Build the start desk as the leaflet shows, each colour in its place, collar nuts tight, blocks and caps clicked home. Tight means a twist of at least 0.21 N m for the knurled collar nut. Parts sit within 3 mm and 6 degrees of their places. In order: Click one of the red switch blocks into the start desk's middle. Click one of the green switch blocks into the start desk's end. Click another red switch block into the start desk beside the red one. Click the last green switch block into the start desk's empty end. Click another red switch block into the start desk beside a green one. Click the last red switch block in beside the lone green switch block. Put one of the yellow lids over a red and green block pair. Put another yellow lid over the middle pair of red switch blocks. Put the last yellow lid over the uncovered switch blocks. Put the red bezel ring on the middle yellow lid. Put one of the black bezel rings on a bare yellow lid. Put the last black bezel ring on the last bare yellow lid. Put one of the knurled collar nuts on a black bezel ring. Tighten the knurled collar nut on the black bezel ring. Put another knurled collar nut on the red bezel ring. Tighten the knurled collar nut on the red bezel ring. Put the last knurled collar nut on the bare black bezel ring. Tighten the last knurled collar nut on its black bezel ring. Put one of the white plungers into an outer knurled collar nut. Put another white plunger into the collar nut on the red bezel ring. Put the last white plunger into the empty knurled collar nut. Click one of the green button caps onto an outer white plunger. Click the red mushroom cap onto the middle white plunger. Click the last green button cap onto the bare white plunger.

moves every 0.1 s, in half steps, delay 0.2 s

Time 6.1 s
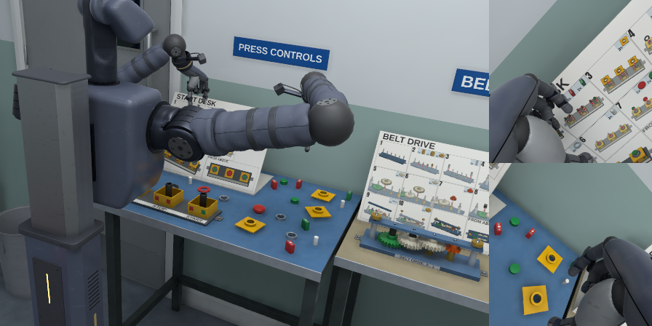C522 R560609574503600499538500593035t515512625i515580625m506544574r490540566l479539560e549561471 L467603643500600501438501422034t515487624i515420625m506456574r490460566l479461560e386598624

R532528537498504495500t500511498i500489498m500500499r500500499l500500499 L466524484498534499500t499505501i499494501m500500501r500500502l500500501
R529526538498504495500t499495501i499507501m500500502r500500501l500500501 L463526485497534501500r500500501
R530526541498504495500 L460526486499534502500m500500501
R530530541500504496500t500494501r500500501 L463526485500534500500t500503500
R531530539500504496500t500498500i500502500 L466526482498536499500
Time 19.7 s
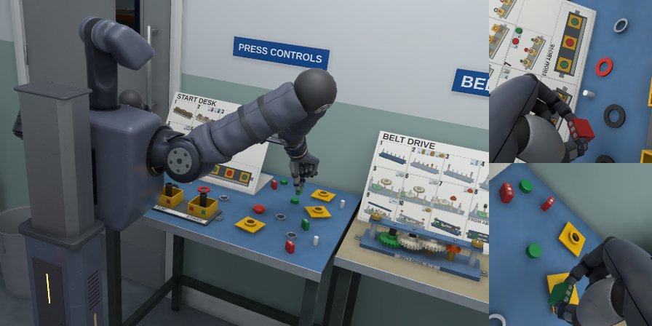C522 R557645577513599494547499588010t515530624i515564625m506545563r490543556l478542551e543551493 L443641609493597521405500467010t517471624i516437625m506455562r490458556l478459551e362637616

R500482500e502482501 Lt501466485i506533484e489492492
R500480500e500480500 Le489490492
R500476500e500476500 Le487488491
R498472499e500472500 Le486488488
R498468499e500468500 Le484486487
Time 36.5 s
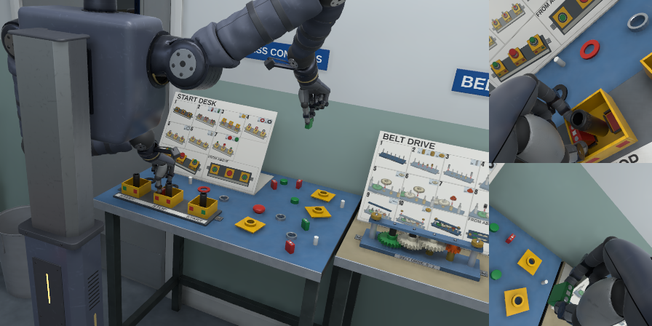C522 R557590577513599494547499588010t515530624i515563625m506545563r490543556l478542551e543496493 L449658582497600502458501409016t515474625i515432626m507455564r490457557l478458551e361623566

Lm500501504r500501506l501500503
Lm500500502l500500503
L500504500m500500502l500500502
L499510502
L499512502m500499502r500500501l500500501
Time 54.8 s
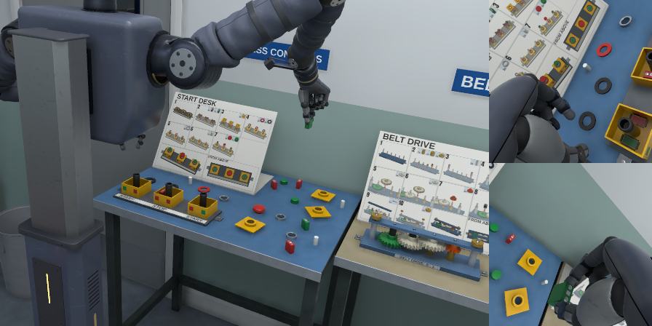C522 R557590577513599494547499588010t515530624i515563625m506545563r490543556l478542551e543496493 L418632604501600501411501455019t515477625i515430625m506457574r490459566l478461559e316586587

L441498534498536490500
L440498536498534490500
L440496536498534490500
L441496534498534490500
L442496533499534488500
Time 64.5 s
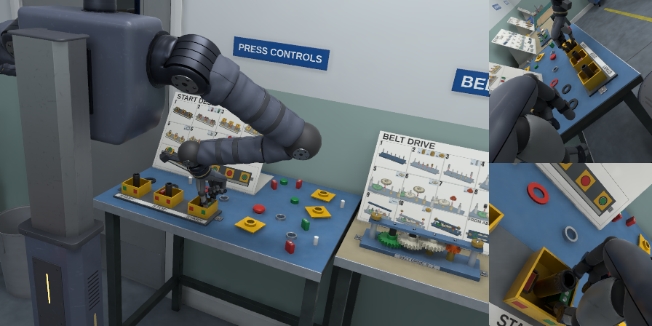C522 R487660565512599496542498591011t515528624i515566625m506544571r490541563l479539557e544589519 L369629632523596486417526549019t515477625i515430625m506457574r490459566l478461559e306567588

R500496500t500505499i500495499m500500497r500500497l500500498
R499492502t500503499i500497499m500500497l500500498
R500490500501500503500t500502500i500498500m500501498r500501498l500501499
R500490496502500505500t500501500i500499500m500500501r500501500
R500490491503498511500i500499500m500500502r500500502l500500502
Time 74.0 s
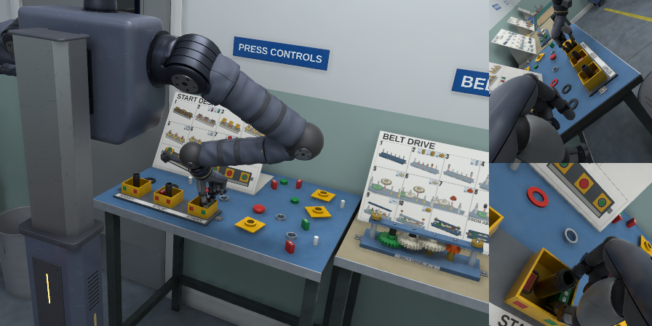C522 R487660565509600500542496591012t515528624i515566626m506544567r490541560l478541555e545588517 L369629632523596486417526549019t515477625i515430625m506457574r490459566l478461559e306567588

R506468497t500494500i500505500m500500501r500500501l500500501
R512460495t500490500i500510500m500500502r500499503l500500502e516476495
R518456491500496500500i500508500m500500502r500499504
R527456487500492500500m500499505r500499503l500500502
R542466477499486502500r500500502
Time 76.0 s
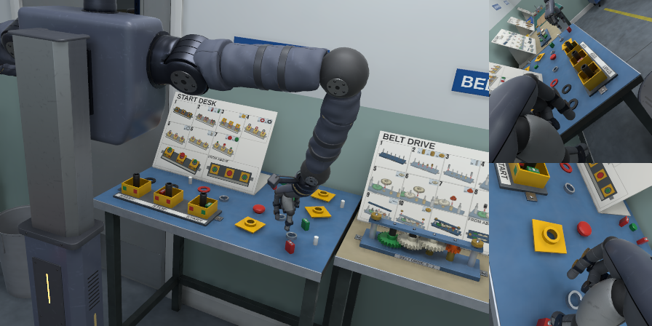C522 R541652528500600500461500592028t514517624i515577626m506544574r490540566l479539560e551536468 L369629632523596486417526549019t515477625i515430625m506457574r490459566l478461559e306568588

R516510483499492502500
hold
R498500499
hold
R500502500t501503500i500497500
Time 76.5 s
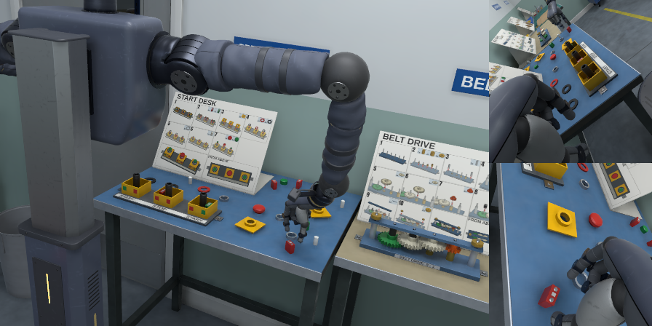C522 R548656522499600500451499587028t514517624i515577626m506544574r490540566l479539560e552538469 L369629632523596486417526549019t515477625i515430625m506457574r490459566l478461559e306568588

R497510501t501506499i500493499m500500499
R495518502t500503500i499497500m500499500
R494524503501500498500t500506499i500493499m500500499l500500499
R495526502t500499500i500501500m500500501l500499500
R496522500i500502500
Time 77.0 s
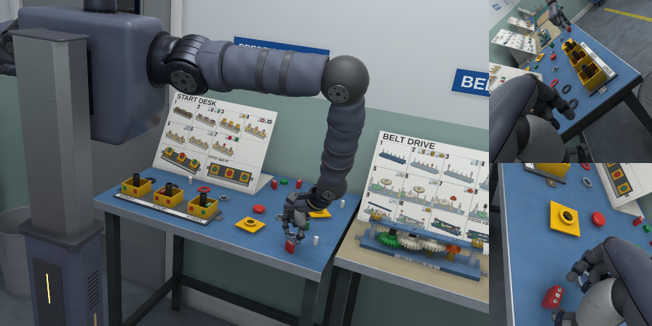C522 R547659523499600500451499587022t515521624i515572626m506543574r490540566l479539560e552539470 L369629632523596486417526549019t515477625i515430625m506457574r490459566l478461559e306568588

R498518499m500500501
R500510500
R500504500
hold
hold
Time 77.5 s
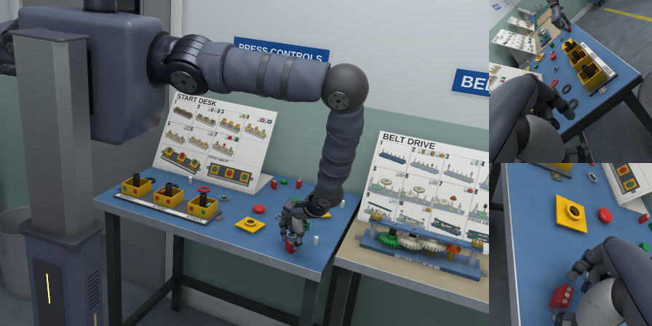C522 R546663523500600501451499587023t515520624i515573625m506543575r490540566l479539560e553544472 L370629632523596486417526549019t515477625i515430625m506457574r490459566l478461559e306568588

Rt500504500i500496500
Rt500505500i500495500
Ri500495500
Rt500503500i500495500
Rt500503500i500495500
Rt500503500i500495500
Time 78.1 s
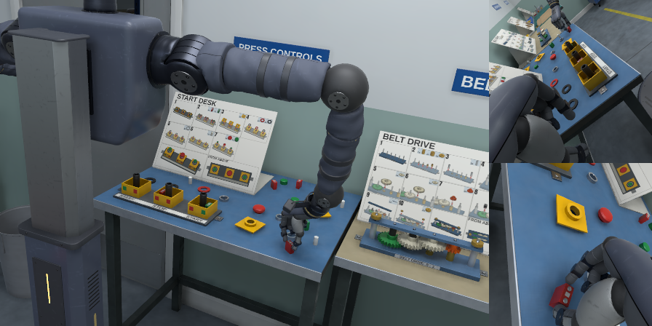C522 R546663523500600501451499587016t515525624i515568626m506543575r490540566l479539560e553544472 L369629632523596486417526549019t515477625i515430625m506457574r490459566l478461559e306568588

Rt500503500i500494500
Rt500504499i500494498m500500499
Rt501515496i502484494m500500497r500500498l500501498
Rt502526491i504476490r500500497l501500497
Rt503528490i505475489m500500497r500500497l501500497
Rt503528490i505475489m500500497r500500497l501500497
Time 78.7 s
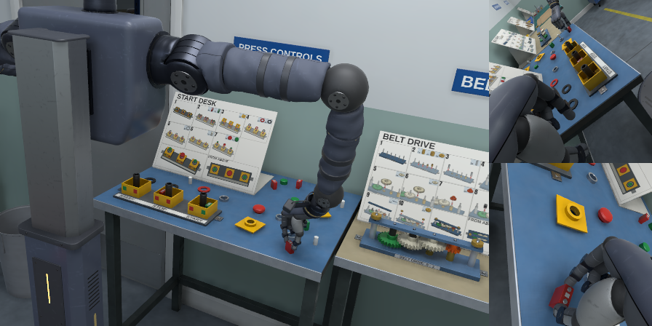C522 R546663523500600501451499587012t515526624i515563625m506543573r490540565l479539559e553544472 L369629632523596486417526549019t515477625i515430625m506457574r490459566l478461559e306568588

Rm500500497r500500497
Ri505474489m500500497r500500497l500500498
Rm500500497r500500497l500500498
Rt502521494i504480493
Rt501507498i501493498m500500501r500500501l500500501
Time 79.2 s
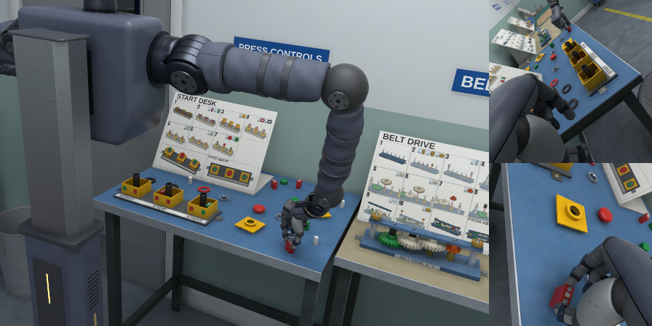C522 R546663523500600501451499587010t515528624i515562625m507544569r490540560l479539555e553544472 L369629632523596486417526549019t515477625i515430625m506457574r490459566l478461559e306568588

Rt500499500i499501500m500500502
Rt500498500i499502500
Rt500497500i500503500
Rt500496500i500503500
hold
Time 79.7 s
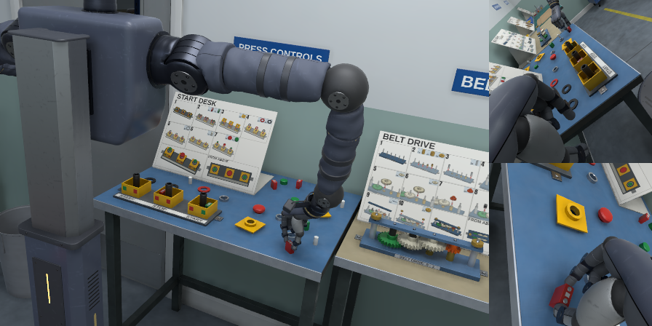C522 R546663523500600501451499587014t515526624i515565625m507544569r490540560l479539555e553544472 L369629632523596486417526549019t515477625i515430625m506457574r490459566l478461559e306568588

Rt500499500i500503500m500500502r500500502l500500502
Rr500501503l500500503
R500498500i500502500m500500502r500501503
R501496498m500500502r500500502l500500502
Rm500500502r500500502l500500502
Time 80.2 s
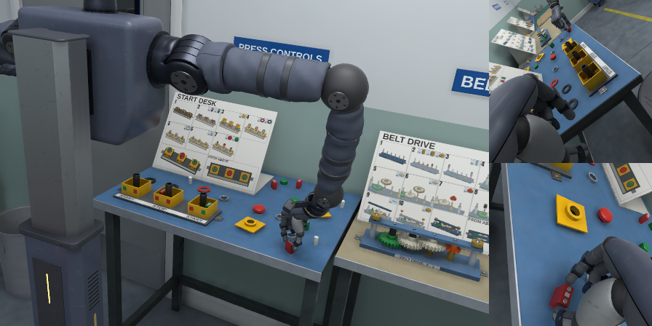C522 R546663523500600501451499587019t515522624i515569625m507544570r490540562l479539557e553544472 L369629632523596486417526549019t515477625i515430625m506457574r490459566l478461559e306568588

Rm500500502r500500502
Rm500500502
hold
Rt500503500i500496500
Rt500504500i500495500
Rt500504500i500495500
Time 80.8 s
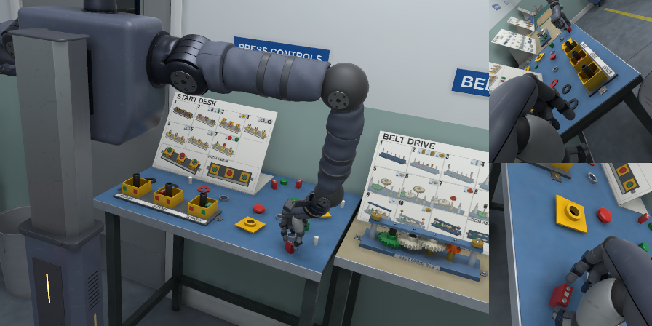C522 R546663522500600501451499587019t515523624i515570625m507543574r490540566l479539559e553543472 L369629632523596486417526549019t515477625i515430625m506457574r490459566l478461559e306568588

Rt500503500i500495500
Rt500503500i500497500
Rt500504499i500494498
Rt501515496i502484495m500500498r500500498l500500498
Rt502525491i504475490m500500497r500500497l501500497
Rt503527490i505474489m500500497
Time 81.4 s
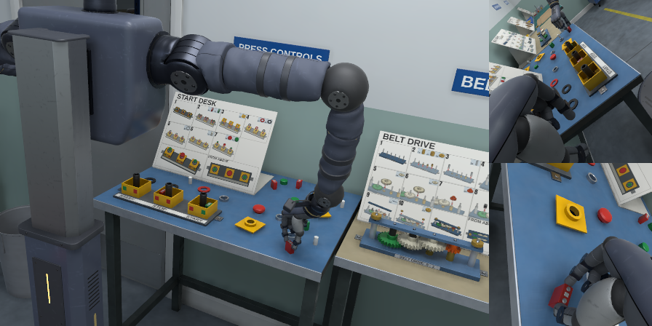C522 R546663522500600501451499587012t515527624i515564626m507543574r490540566l479539559e553543472 L369629632523596486417526549019t515477625i515430625m506457574r490459566l478461559e306568588

Rt503528490i505474489m500500497r500500497l501501497
Rm500500497r500500497
Rm500500497l500500498
Rt503527490m500500497r500500497l500500498
R500498500
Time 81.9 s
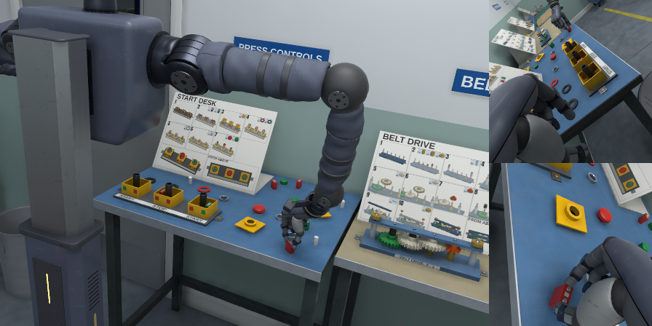C522 R546663522500600501451499587010t515528624i515563625m507544569r490540561l479540555e553543472 L369629632523596486417526549019t515477625i515430625m506457574r490459566l478461559e306568588

R500488500m500500497r500501497l500501498
R497476501
R495464504500502500500m500500497
R491456509500504500500m500501498r499501499l500501499
R476456524499512502500
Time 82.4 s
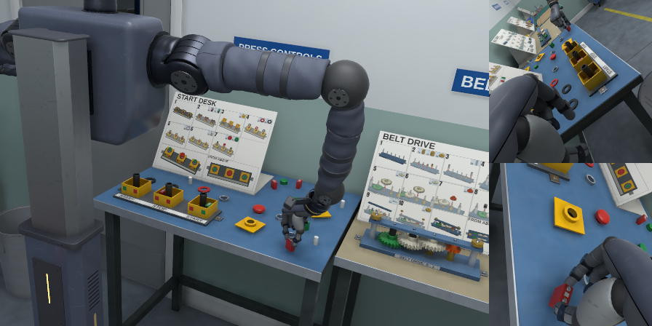C522 R546660523500600501451499587010t515528624i515563625m507544565r491541557l479541552e552541470 L370629632523596486417526549019t515477625i515430625m506457574r490459566l478461559e306568588

R464462538499520502500
R452464552500526500500r500501499
R443466560500530500500
R437466564500532500500
R432468564500532500500
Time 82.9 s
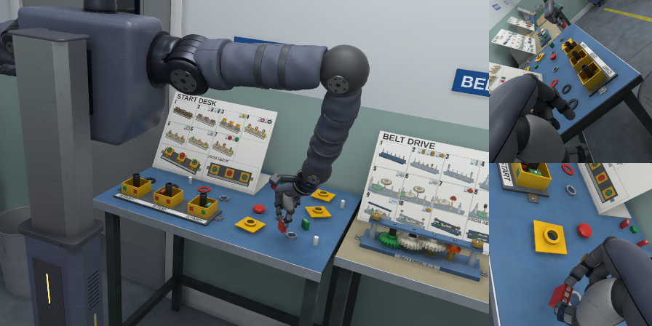C522 R538649531500600500464500593011t515528624i515563625m507545563r490542556l478542551e551534468 L369629632523596486417526549019t515477625i515430625m506457574r490459566l478461559e306568588

R430472560502530501500
R425478555502528501500
R421486551501526498500
R417494546500524500500
R417498544500522500500
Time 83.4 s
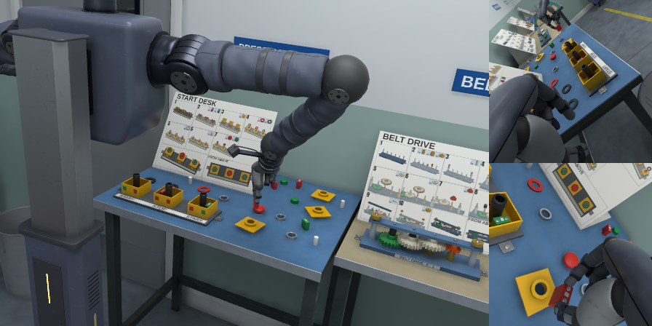C522 R519641547499600501493499600011t515529624i515563625m507545563r490543556l478542551e553541471 L369629632523596486417526549019t515477625i515430625m506457574r490459566l478461559e306568588

R419498545501522498500
R417500546501522498500
R416500544500522500500e482612602
R417500544500522500500
R418500547500520500500
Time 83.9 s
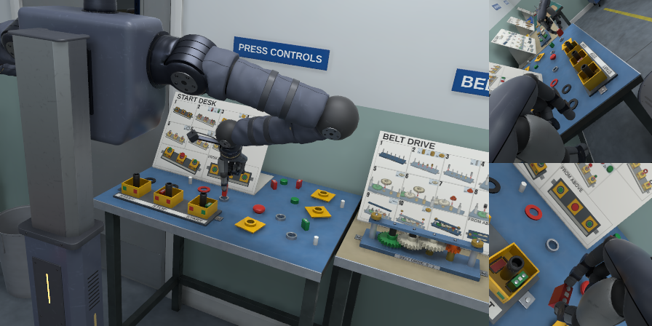C522 R496641560500600501515499599010t515529624i515563625m507545563r490543556l478542551e555567490 L370629632523596486417526549019t515477625i515430625m506457574r490459566l478461559e306567588

R416502544498520499500
R415500541499520497500
R424506537501518498500e419574584
R436514532500514500500
R454526523500510500500
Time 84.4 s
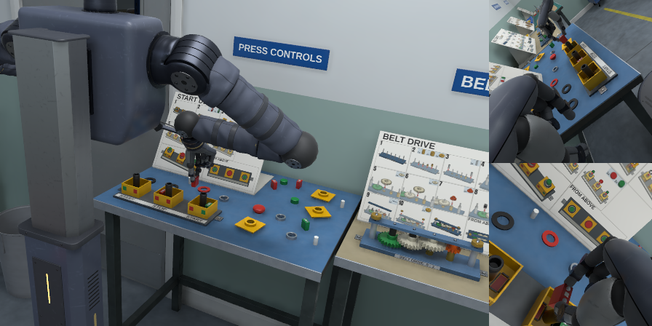C522 R473641572500600501534499594010t515529624i515563625m507545563r490543556l478542551e540596518 L369629632522596486417526549019t515477625i515430625m506457574r490459566l478461559e306567588

R468536513
R478540507
R484540505
R490536502e491506500
R495530502
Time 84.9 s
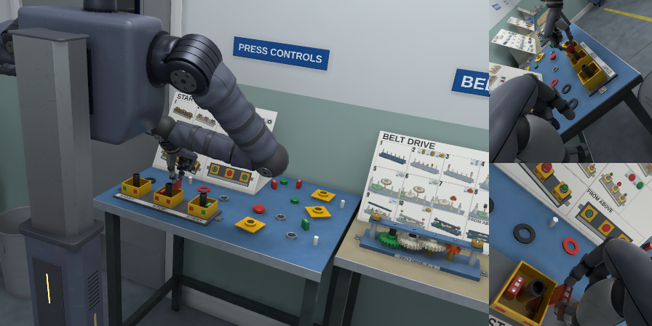C522 R461648578500600501542499591010t515529624i516563625m507545563r490543556l478542551e526606527 L369629632523596486417526549019t515477625i515430625m506457574r490459566l478461559e306567588

R500526500
R501526498
R501520498
R500514500
hold
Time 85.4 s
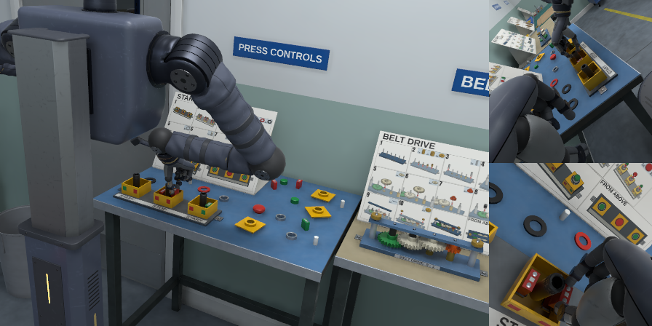C522 R459657578500600501541499591010t515529624i516563625m507545563r490543556l478542551e525608526 L369629632523596486417526549019t515477625i515430625m506457574r490459566l478461559e306567588

R500502500
hold
hold
R500502500
R499504502
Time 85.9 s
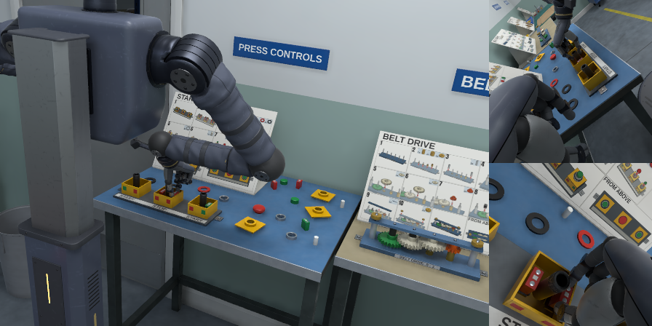C522 R459659578500600501541499591010t515529624i516563625m507545563r490543556l478542551e525608525 L369629632523596486417526549019t515477625i515430625m506457574r490459566l478461559e306567588

R499506502
R500508500
R502510501
R503510499
R503510499
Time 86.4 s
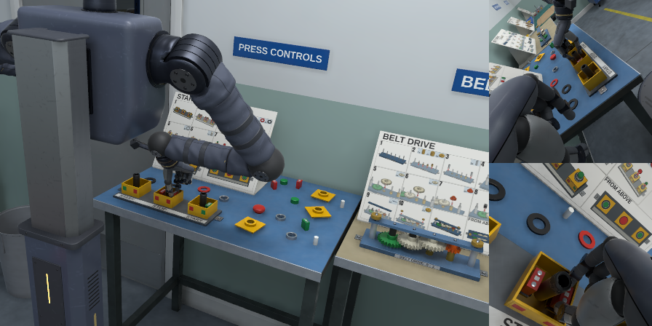C522 R459659578500600501541499591010t515529624i516563625m507545563r490543556l478542551e524608525 L369629632523596486417526549019t515477625i515430625m506457574r490459566l478461559e306567588

hold
hold
R503504499
R503500499
R503496499
